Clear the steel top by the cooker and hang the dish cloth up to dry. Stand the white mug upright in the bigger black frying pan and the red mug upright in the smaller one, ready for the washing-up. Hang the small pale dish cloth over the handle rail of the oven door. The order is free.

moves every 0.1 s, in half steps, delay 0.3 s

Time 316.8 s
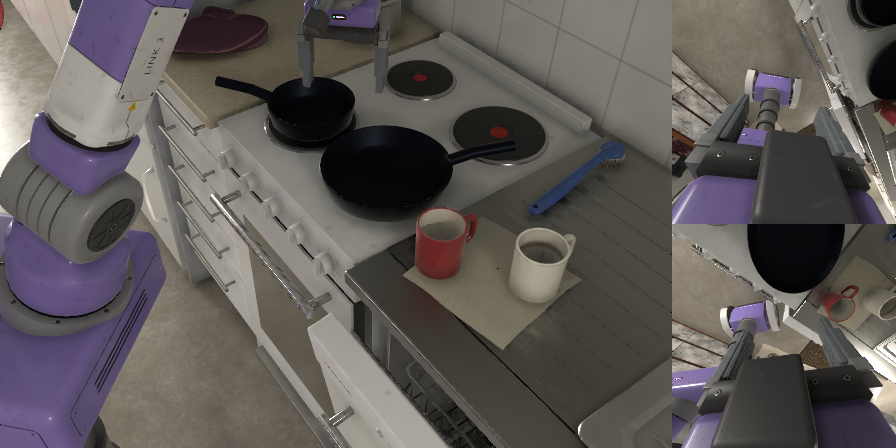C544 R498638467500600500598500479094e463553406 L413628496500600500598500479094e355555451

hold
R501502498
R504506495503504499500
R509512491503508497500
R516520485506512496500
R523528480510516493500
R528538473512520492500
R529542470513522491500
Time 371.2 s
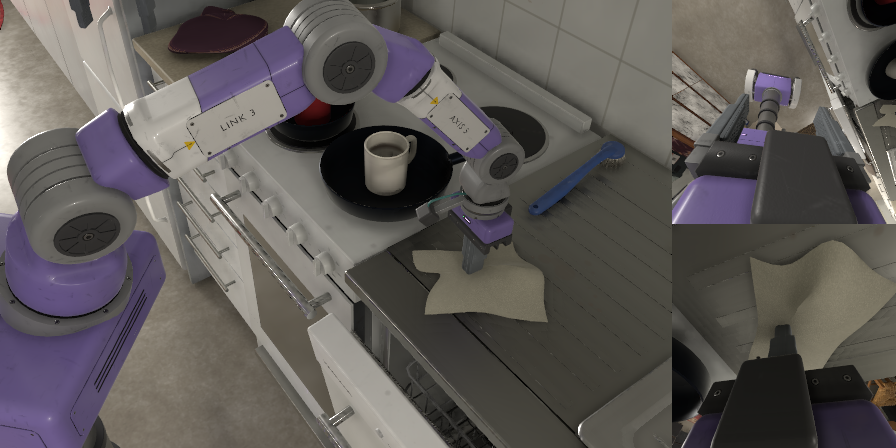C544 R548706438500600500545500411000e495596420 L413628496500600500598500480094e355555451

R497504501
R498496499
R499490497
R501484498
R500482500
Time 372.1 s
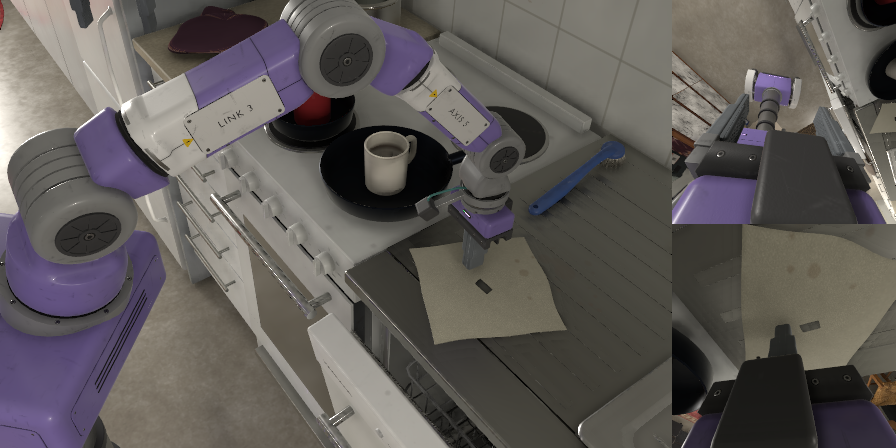C544 R548702437501600500545500411000e495594419 L413628496500600500598500480094e355555451

hold
R500500500500500500540
R502498496500500500540
R502496492500500500540
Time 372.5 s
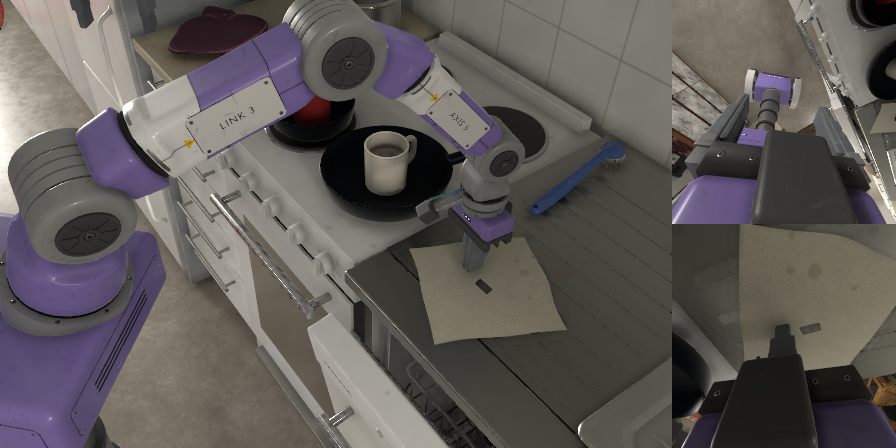C544 R547704437500600500545500411000e495595419 L413628496500600500598500480094e355555451

R503492488500500500540
R504492486500500500540
R505494485500500500540
R504496482500500500540
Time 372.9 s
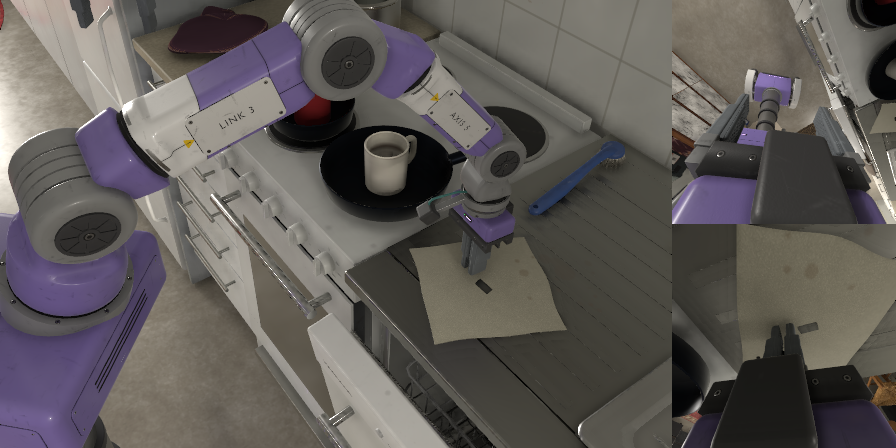C544 R548704436500600500545500411015e495595419 L413628496500600500598500480094e355555451

R505498480500500500540
R507502481500500500529
R506504483
R505506485
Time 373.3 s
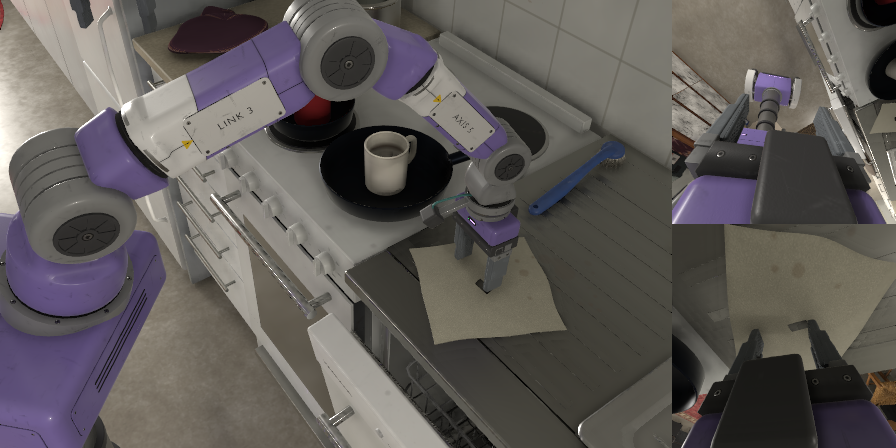C544 R549702433500600500545500411072e495593417 L413628496500600500598500480094e355555451

R504506486
R504504491
hold
R501502498
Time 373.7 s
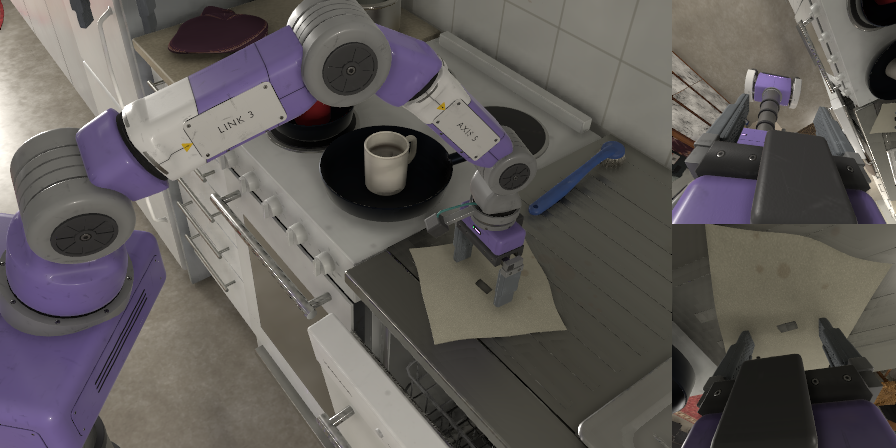C544 R550703429500600500545500411094e496594415 L413628496500600500598500480094e355555451

hold
hold
hold
hold
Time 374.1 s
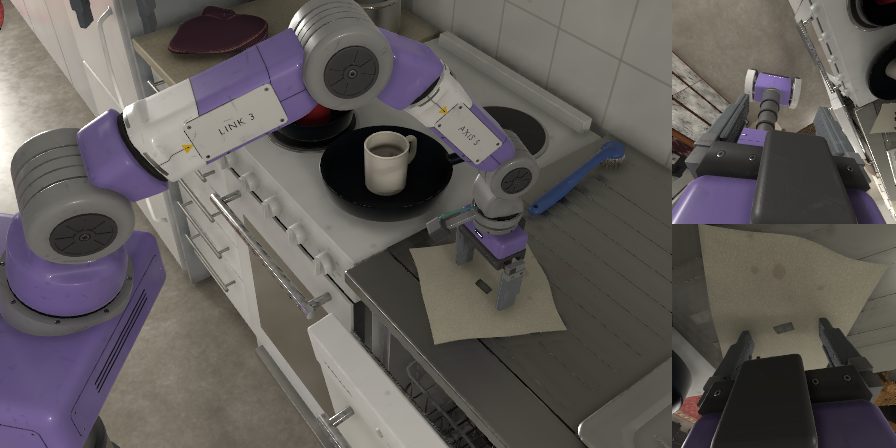C544 R550704428500600500545500411094e497594414 L413628496500600500598500480094e355555451

R500502500
R500504500
R502506501
hold
R499504502
R500506500
R500508500
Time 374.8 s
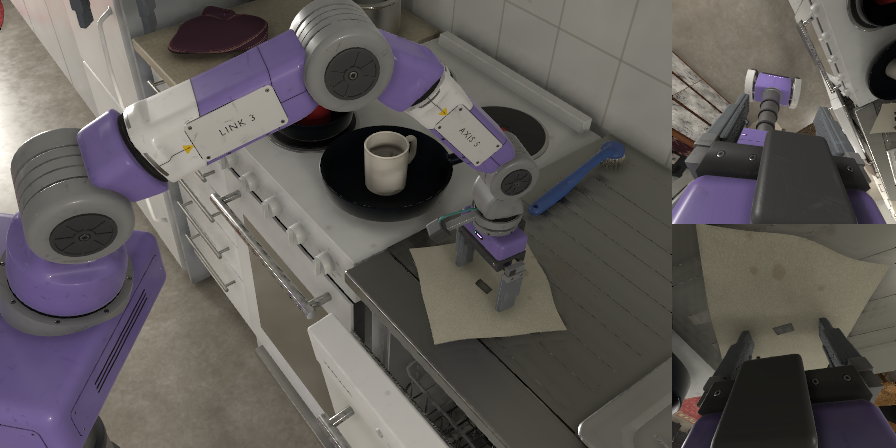C544 R550704428500600500545500411094e497595414 L413628496500600500598500480094e355555451

R500506500
R500506500
R500500500
hold
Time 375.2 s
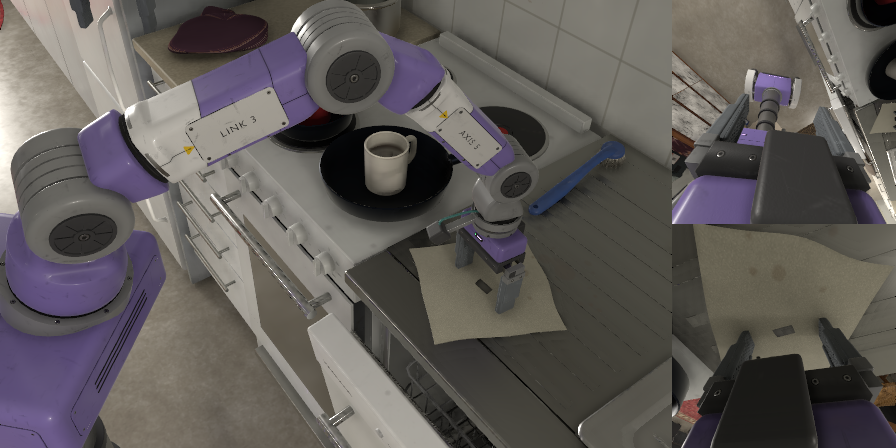C544 R550706428500600500545500411094e497596414 L413628496500600500598500480094e355555451

hold
hold
hold
hold
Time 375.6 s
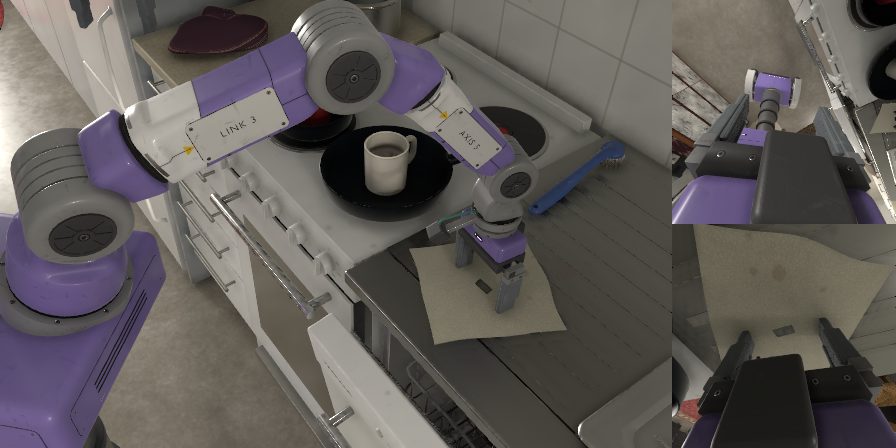C544 R550706428500600500545500411094e497596414 L413628496500600500598500480094e355555451

R500502500
R496502498500498500500
R494504495500496500500
R491506491499494502500
R486504487499490502500
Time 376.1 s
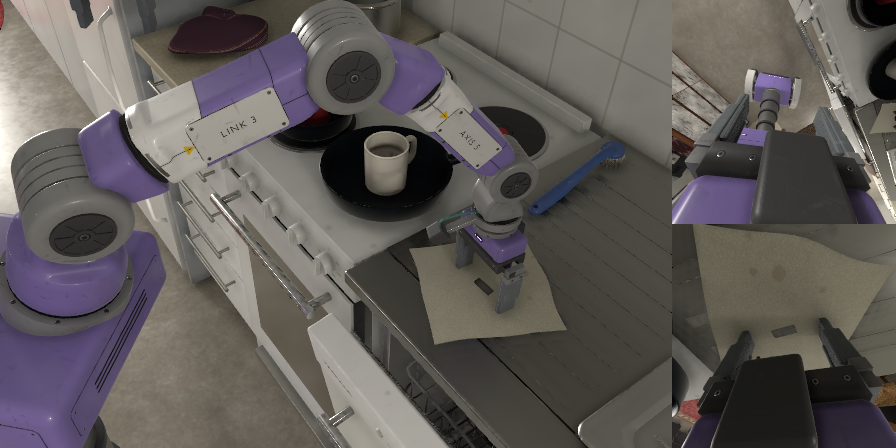C544 R550706428500600500545500411094e497596414 L413628496500600500598500480094e355555451

R483504484500488500500
R483504484500488500500
R482504483499488502500
R482504483499486502500
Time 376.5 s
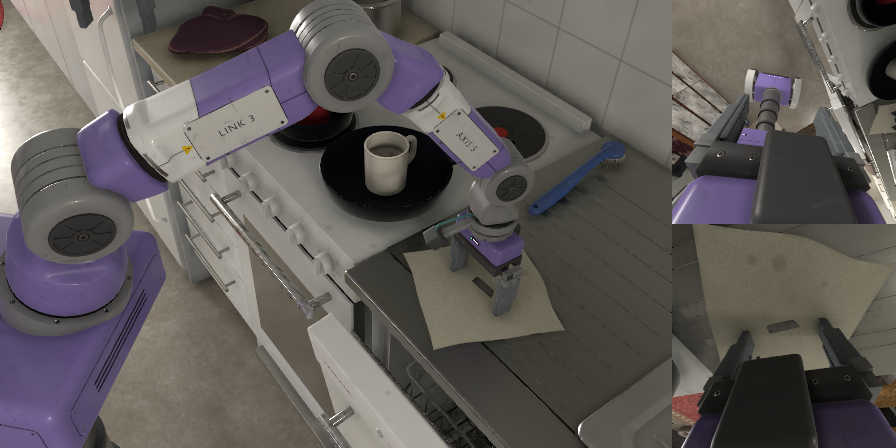C544 R548706426500600500550500413094e497595413 L413628496500600500598500480094e355555451

R482504483500486500500
R482504483500488500500
R482504483499488502500
R481504485499486502500
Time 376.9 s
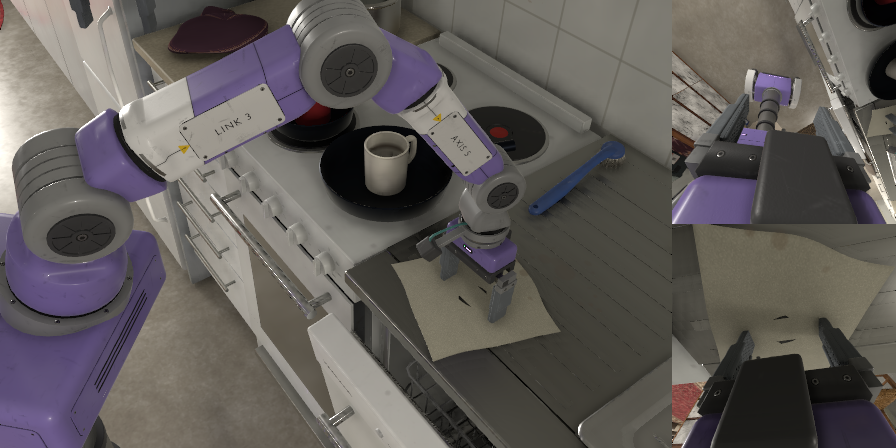C544 R545706423500600500558500419094e496592411 L413628496500600500598500480094e355555451

R481504485500486500500
R482504483500488500500
R482504483499488502500
R483504484499488502500
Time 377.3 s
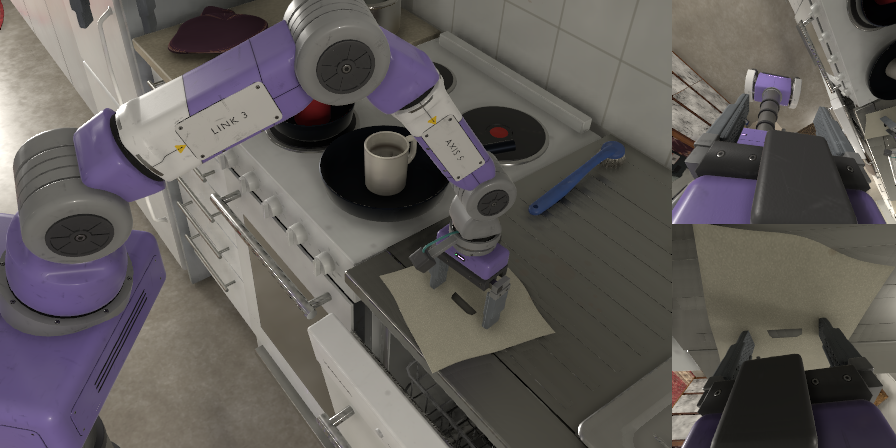C544 R541706420500600500566500424094e496589409 L413628496500600500598500480094e355555451

R483504484499486502500
R482504483500486500500
R480504482500488500500
R481504485499488502500
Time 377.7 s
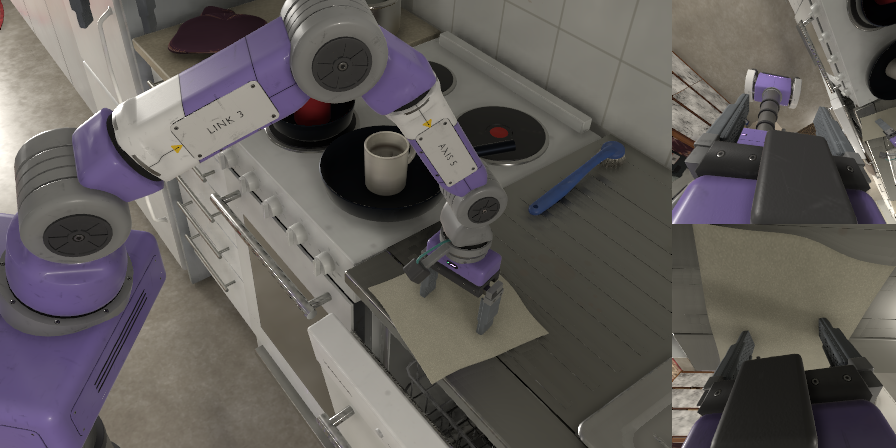C544 R538706416500600500572500431094e495587406 L413628496500600500598500480094e355555451

R484504486499488502500
R488504488499492502500
R491504491500494500500
R494504495
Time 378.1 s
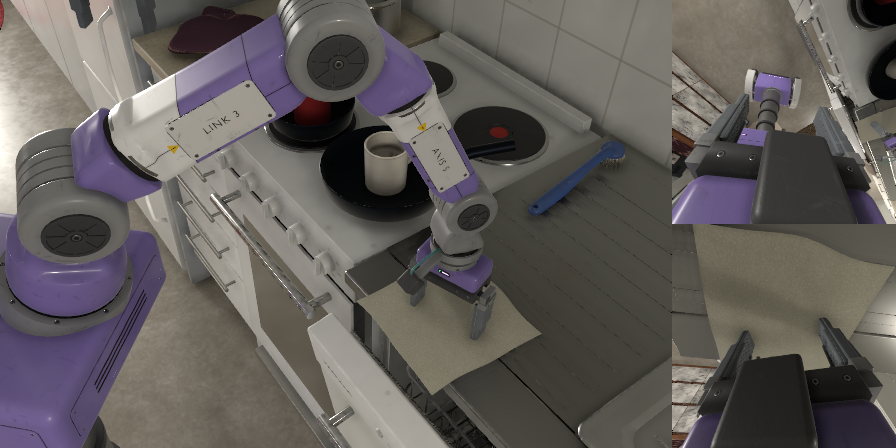C544 R534706413500600500578500438094e494585404 L413628496500600500598500480094e355555451

hold
hold
R498500499498498499500
R498496499499496497500
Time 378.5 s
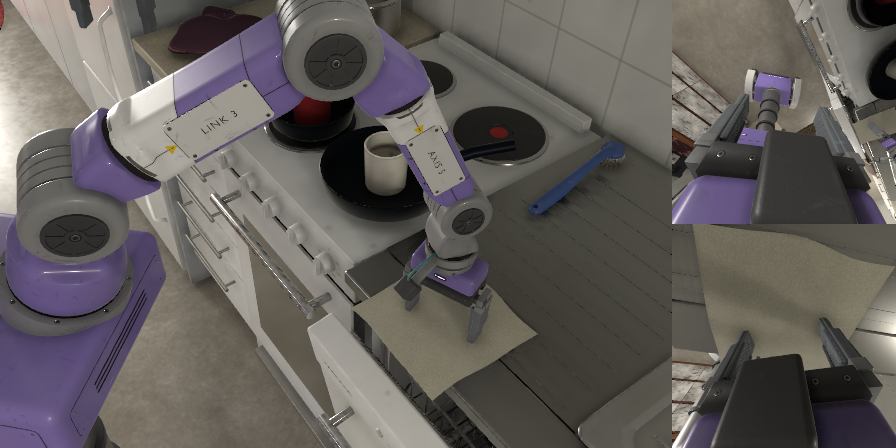C544 R533706412500600500580500441094e494584403 L413628496500600500598500480094e355555451

R498488499499492493500
R496478498499488488500
R494472499500482485500
R492472498499480482500
R491478496498480479500
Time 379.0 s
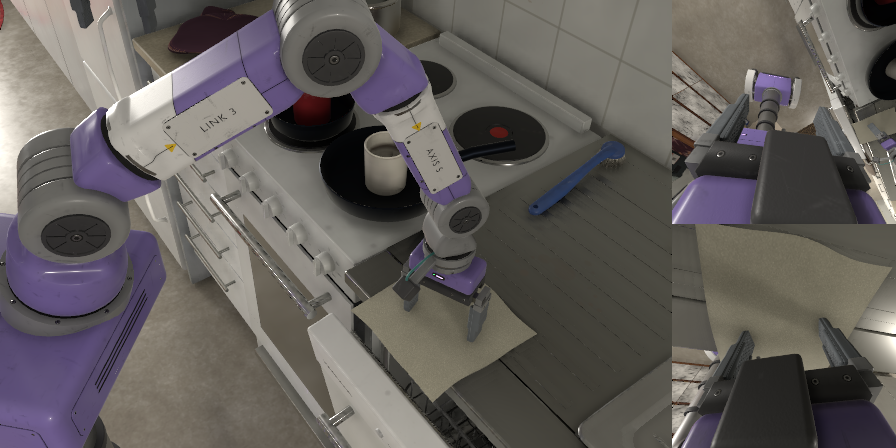C544 R532705412503600500582498443094e493582403 L413628496500600500598500480094e355555451

R492482494498478479500
R490484493500478480500
R488484492500478480500
R486486491498478479500
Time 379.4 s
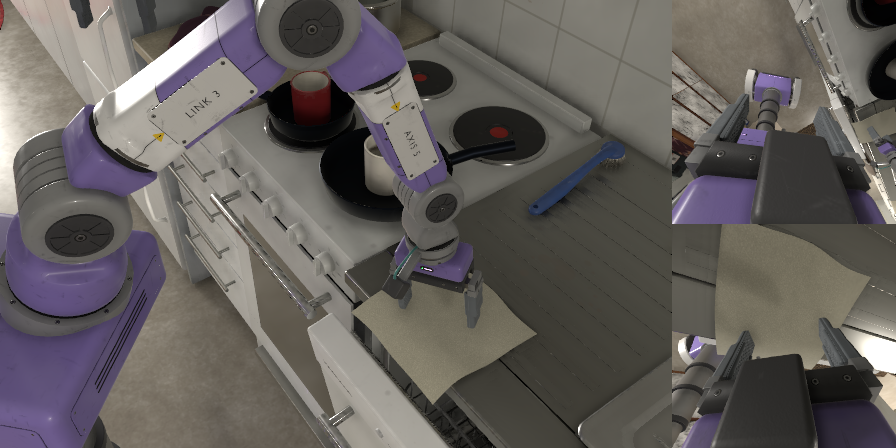C544 R531699411516599500588486455094e488574403 L413628496500600500598500480094e355555451

R486488491498478479500
R484490491499478482500
R485490489499478482500
R486490487498478479500
